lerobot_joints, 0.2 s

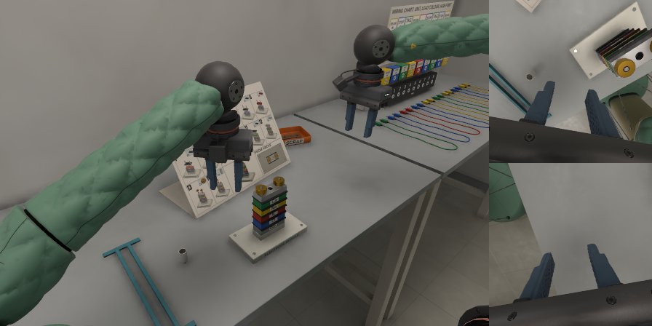R joints 126 29 -102 110 -59 86 -36, 630 9 221, 0 0 -100, 93 38 0, 46. L joints 108 76 -79 128 112 -109 -149, 522 390 192, 0 -1 -100, -44 -90 1, 43. Torso joints 477. Camera -14 489 561, 83 -22 -51, -26 -96 -2
{"right_j1.pos": 126.0, "right_j2.pos": 29.0, "right_j3.pos": -101.9, "right_j4.pos": 109.7, "right_j5.pos": -58.8, "right_j6.pos": 85.8, "right_j7.pos": -36.0, "right_grip.pos": 42, "left_j1.pos": 108.1, "left_j2.pos": 75.8, "left_j3.pos": -78.6, "left_j4.pos": 128.1, "left_j5.pos": 112.1, "left_j6.pos": -109.0, "left_j7.pos": -149.5, "left_grip.pos": 39, "t1.pos": 476.9}

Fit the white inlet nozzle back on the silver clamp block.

{"right_j1.pos": 126.0, "right_j2.pos": 29.1, "right_j3.pos": -101.9, "right_j4.pos": 109.7, "right_j5.pos": -58.8, "right_j6.pos": 85.9, "right_j7.pos": -36.1, "right_grip.pos": 42, "left_j1.pos": 107.3, "left_j2.pos": 81.1, "left_j3.pos": -79.1, "left_j4.pos": 127.2, "left_j5.pos": 109.4, "left_j6.pos": -110.0, "left_j7.pos": -146.8, "left_grip.pos": 39, "t1.pos": 476.7}
